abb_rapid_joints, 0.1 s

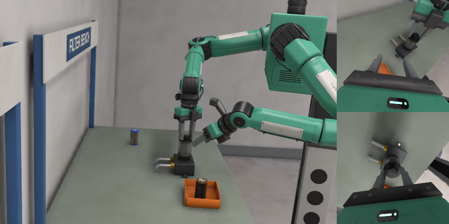R joints 78 -10 -108 84 -101 73 -42, 421 195 969, 0 0 -100, -63 -77 0, 43. L joints -48 30 25 137 -118 50 -31, 337 353 1006, 65 -38 -65, -50 -87 1, 62. Torso joints 819. Camera 152 1788 1468, 21 -95 -24, -97 -23 7
T_ROB_R: MoveAbsJ [77.6,-10.4,-108.3,84.3,-101.3,73.3,-42.4], vmax, fine, tool0;
T_ROB_R: g_MoveTo 42.7;
T_ROB_L: MoveAbsJ [-47.7,30.1,25.5,136.7,-117.8,49.7,-31.3], vmax, fine, tool0;
T_ROB_L: g_MoveTo 61.7;
Set_torso [818.9];

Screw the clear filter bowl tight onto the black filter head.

T_ROB_R: MoveAbsJ [78.8,-10.8,-109.5,84.4,-100.0,71.9,-67.0], vmax, fine, tool0;
